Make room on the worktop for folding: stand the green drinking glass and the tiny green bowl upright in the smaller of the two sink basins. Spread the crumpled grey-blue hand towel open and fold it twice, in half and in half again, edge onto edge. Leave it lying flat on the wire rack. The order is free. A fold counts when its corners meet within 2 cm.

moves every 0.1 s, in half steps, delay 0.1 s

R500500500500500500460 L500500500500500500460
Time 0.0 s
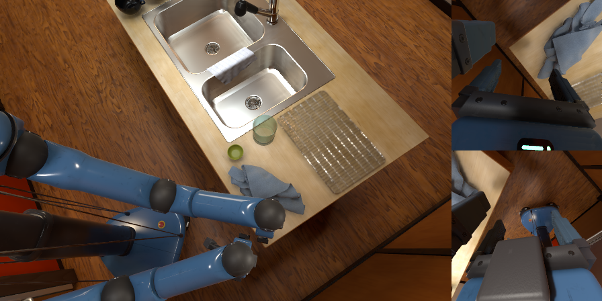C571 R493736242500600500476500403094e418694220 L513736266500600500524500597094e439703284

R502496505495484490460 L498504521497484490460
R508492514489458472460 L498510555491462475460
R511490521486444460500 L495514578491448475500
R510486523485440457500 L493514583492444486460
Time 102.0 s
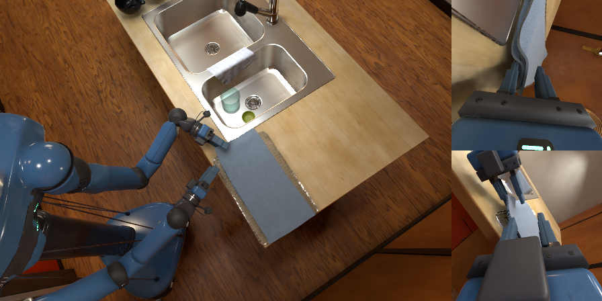C571 R468766322556512582546413481042e376780225 L480776346581537454533407482033e383789320

hold
hold
hold
L503496499503500503500
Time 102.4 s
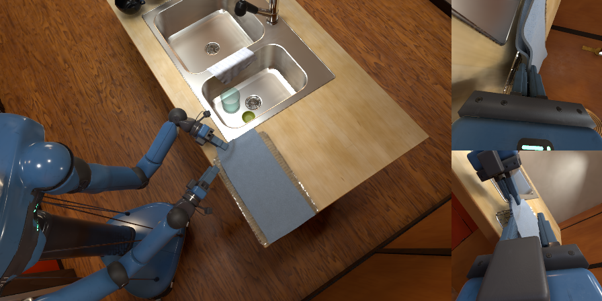C571 R468766322556512582546413481042e376780225 L480776346581537454533407482008e383789320

L505488498506498511500
L509482495508496518500
L514480492511494521500
L516480491514494525500
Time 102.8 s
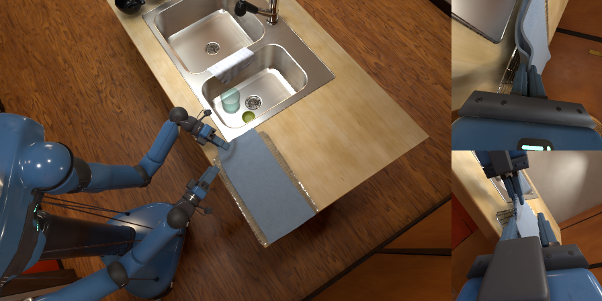C571 R468766322556512582546413481042e376780225 L482773345577550459544413477008e388787322

L517480490513496527500
L514482491511496526500
L512486492509496521500
L507490494506498513500
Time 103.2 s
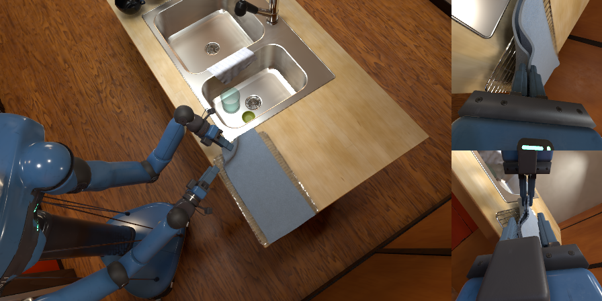C571 R469766322556512582546413481042e376780225 L485770343568565466558424472008e396784325

L501494498504500506500
L500498500502500501500
hold
hold
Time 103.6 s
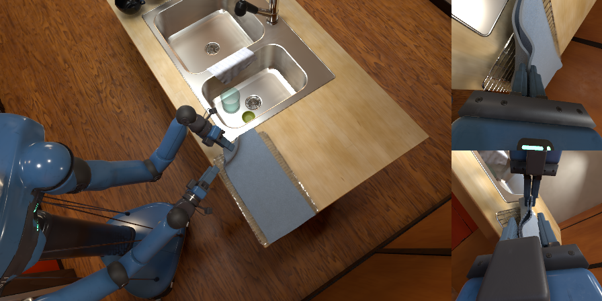C571 R468766322556512582546413481042e376780225 L485769342566568468561427470008e399782326

hold
R508496507497502514508
R515494517493506529500
R517492522493506534500
R516494519493504534500
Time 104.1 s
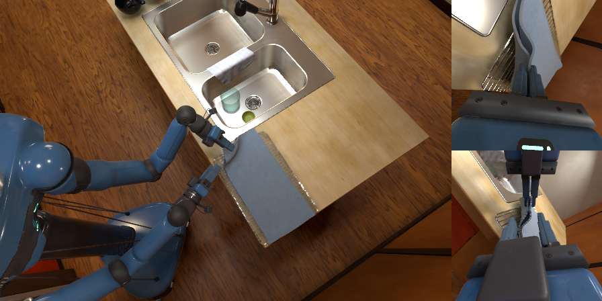C571 R471766325556522580557420483042e380776230 L485769342566568468561427470008e399782326

R515492517493506534500
R515494517493506529500
R518502524495502517500
R522510530
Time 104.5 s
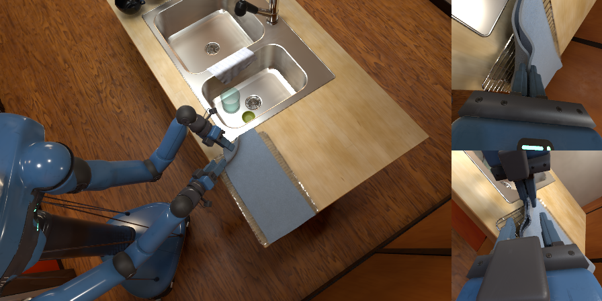C571 R475764329552538577573434483050e387769236 L485769342566568468561427470008e399782326

R522512532
R521510530
R517508522
R511506515
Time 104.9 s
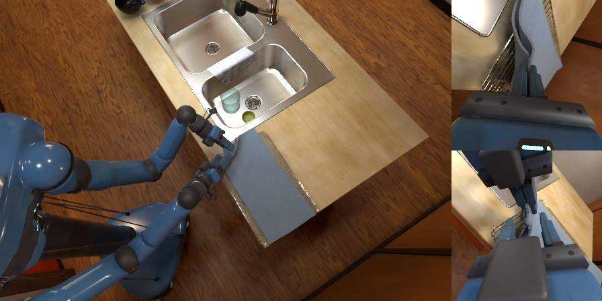C571 R480767336551539577574435484050e391763240 L485769342566568468561427470008e399782326

R507502509
R505502504
R504500501
hold
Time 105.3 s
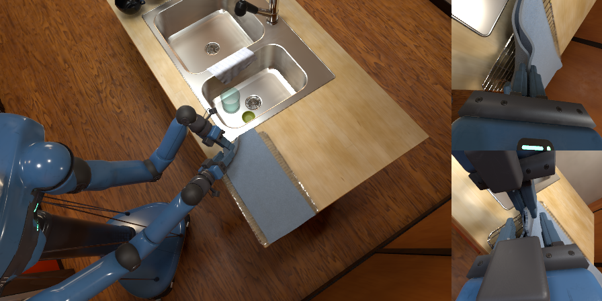C571 R481768338551539577574435484050e392762242 L485769342566568468561427470008e399782326

hold
R498500499500500500460
R498500499500500500460
R500500500500500500460
hold
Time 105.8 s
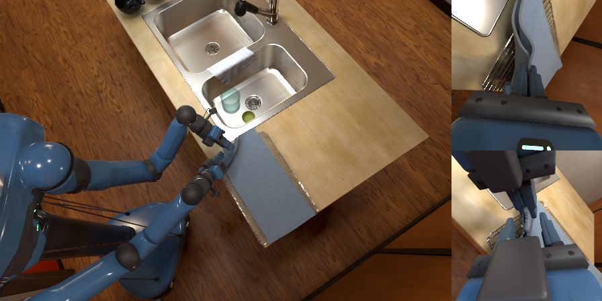C571 R481768338551539577574435484038e392762241 L485769342566568468561427470008e399782326

R500498500500500500462
hold
hold
hold
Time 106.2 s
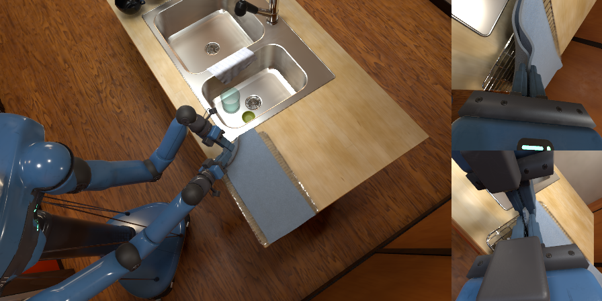C571 R482768338551539577574435483007e392761242 L485769342565568468562427470008e399782326

hold
hold
L500498500500500500512
hold
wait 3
